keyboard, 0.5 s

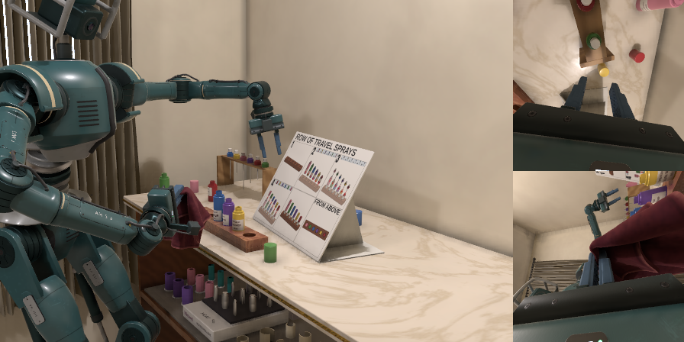R -189 325 1369, 24 -26 94, 8 97 25, 5. L 50 319 1899, 20 98 -5, 97 -19 13, 40. Base. Camera 497, 0 20 98, 100 0 0

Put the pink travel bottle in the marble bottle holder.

R> x5 L> d61 f4 w115 k12 q51 l1
